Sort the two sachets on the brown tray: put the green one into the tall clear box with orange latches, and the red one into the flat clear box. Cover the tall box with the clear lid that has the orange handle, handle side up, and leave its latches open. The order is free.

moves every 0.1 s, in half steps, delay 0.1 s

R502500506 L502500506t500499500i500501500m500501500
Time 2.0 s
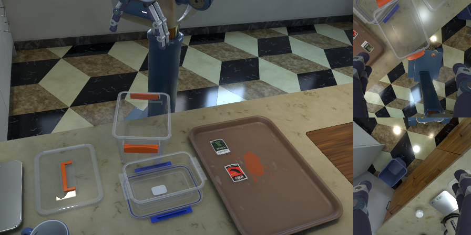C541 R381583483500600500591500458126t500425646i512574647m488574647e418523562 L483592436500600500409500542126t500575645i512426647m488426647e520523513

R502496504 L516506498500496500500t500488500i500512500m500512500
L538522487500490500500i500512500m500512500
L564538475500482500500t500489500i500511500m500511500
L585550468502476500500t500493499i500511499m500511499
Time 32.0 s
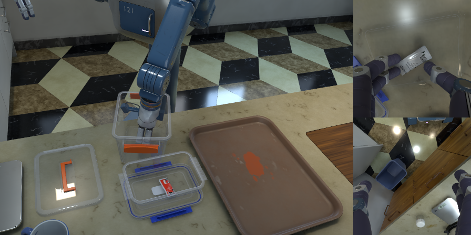C541 R381602483500600500591500458126t500425646i512574647m488574647e418542561 L490675422493600501517500598036t500527646i512474647m488474646e522563483

L502474502
L500448502498502500500
L494418500496510498500
L488400496492516496500
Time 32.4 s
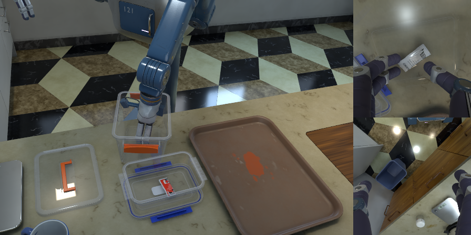C541 R381602483500600500591500458126t500425646i512574647m488574647e418542561 L490668422493600500519501598036t500527646i512474647m488474646e523561485

L476390492488522496500
L464390487486528494500
L450406485486534492500
L438426485486534490500
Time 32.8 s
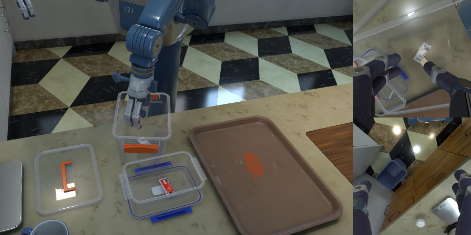C541 R381602483500600500591500458126t500425646i512574647m488574647e418542561 L484647419496600493535508593036t500527646i512474647m488474646e520553494

L428450485486536490500
L420474484486536488500
L414496484488536488500
L412514486488534488500
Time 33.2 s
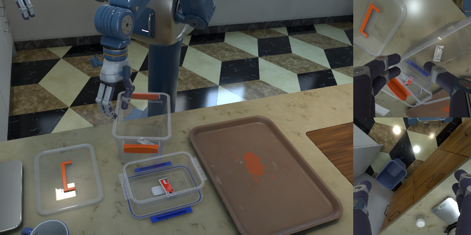C541 R381602483500600500591500458126t500425646i512574647m488574647e418542561 L469638415502599483559512580036t500527646i512474647m488474646e507554498

L414532488488534488500
L416546488488536488500
L420558488488536486500
L422568489486536486500
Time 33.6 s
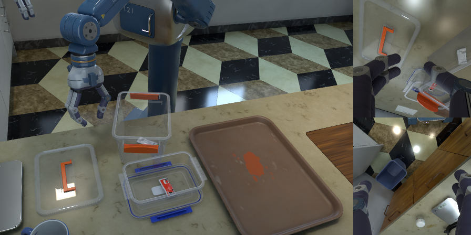C541 R381602483500600500591500458126t500425646i512574647m488574647e418542561 L451645411507597475578511562036t500527646i512474647m488474646e492564496

L424572491488534486500
L428576495490532484500
L448570499492526486500
L466556503494520488500
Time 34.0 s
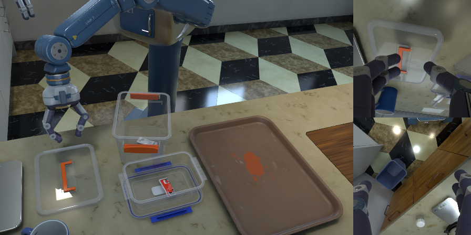C541 R381602483500600500591500458126t500425646i512574647m488574647e418542561 L435660408512594467591504542036t500527646i512474647m488474646e481581492

L488528508496512494500
hold
hold
hold
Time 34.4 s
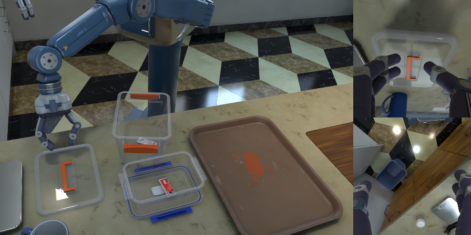C541 R381602483500600500591500458126t500425646i512574647m488574647e418542561 L431665406513592464593501536036t500527646i512474647m488474646e478591491

hold
L512506514
Lt500504501i500496501m500496501
Lt500523503i500477503m500477503
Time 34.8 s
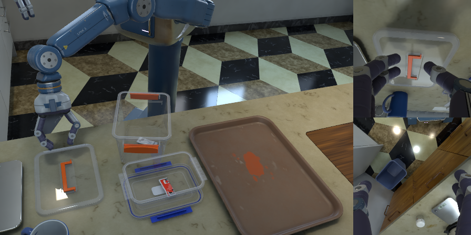C541 R381602483500600500591500458126t500425646i512574647m488574647e418542561 L430665406512592463593502536037t500528646i512474647m488473647e478591490

Lt500549497i500449497m500452498
Lt500562485i500438487m500438487
L514508518t500552478i500447480m500450483
Lt500531481i500467482m500466482
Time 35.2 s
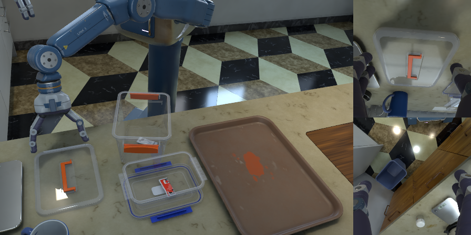C541 R381602483500600500591500458126t500425646i512574647m488574647e418542561 L430664406512592463593502536126t500581641i512421643m488421644e478591490

Lt500514489
Li500494495
hold
Lm500499499
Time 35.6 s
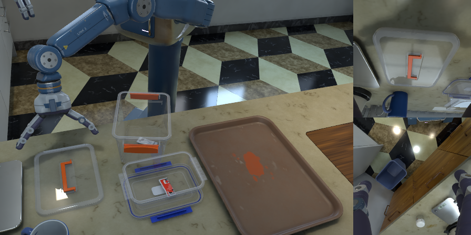C541 R381602483500600500591500458126t500425646i512574647m488574647e418542561 L430664406512592463593502536126t500601627i512398629m488398630e478591491

L516522516502502500500t500499500i500501500m500501500
L520548516502504502500t500496503i500503502m500503502
L524566512t500498501i500501501m500501500
L522566506502502500500t500496504i500503503m500503503
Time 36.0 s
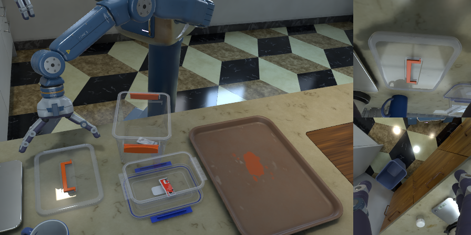C541 R381602483500600500591500458126t500425646i512574647m488574647e418542561 L432670406511592463594503534126t500600627i512400630m488400630e478590490

L518554502t500501500i500501500m500500499
L518544504i500501500
L516528508i500499499m500499499
hold
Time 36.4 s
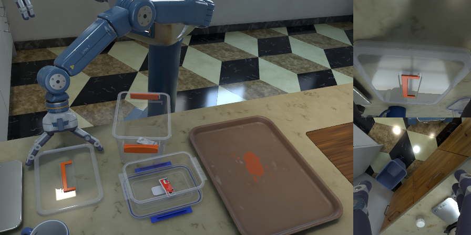C541 R381602483500600500591500458126t500425646i512574647m488574647e418542561 L433680404510593463594503534126t500600628i512402631m488401631e479596487

hold
hold
L514506516504500498500t500493506i500505503m500505503
hold
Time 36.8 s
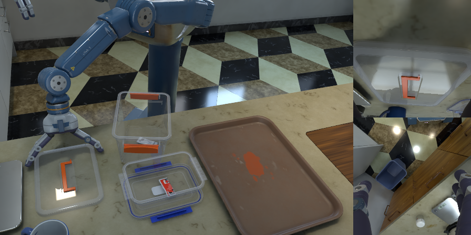C541 R381602483500600500591500458126t500425646i512574647m488574647e418542561 L433680404510592463594503534126t500600628i512400630m488400630e479597487

Lt500493506i500505503m500505503
Li500505503m500505502
L514508520t500497502i500499500m500501500
Lt500493504i500503502m500502501
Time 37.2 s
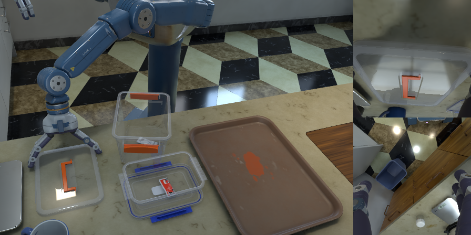C541 R381602483500600500591500458126t500425646i512574647m488574647e418542561 L434680404511593464594503534126t500594633i512404633m488407634e479598487

Lt500489506i500507504m500504503
Lt500488507i500509506m500505504
Li500509505m500505504
Li500508505
L512506520502506500500t500489507i500509505m500505503
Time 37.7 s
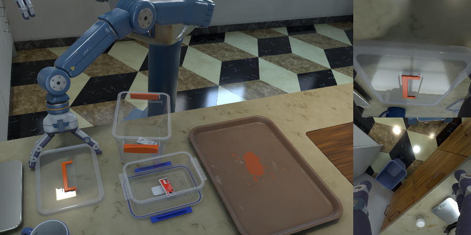C541 R381602483500600500591500458126t500425646i512574647m488574647e418542561 L434680404511593464594503534126t500592634i512406634m488408636e479597487

L515498528502514502500t500488507
L523494538504518504500t500489506
L529494543506520504500t500491505
L531496543506522504500t500492504i500508505m500504502
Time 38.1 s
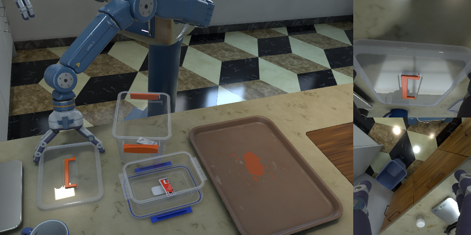C541 R381602483500600500591500458126t500425646i512574647m488574647e418542561 L436679408507593465597503526126t500591635i512405633m488407635e479590489

L529498541508522504500t500493504
L521498530506514502500t500496502i500504502m500502501
Lt500500501i500499500m500500501
L504500508502502500500t500502499i500497499m500497499
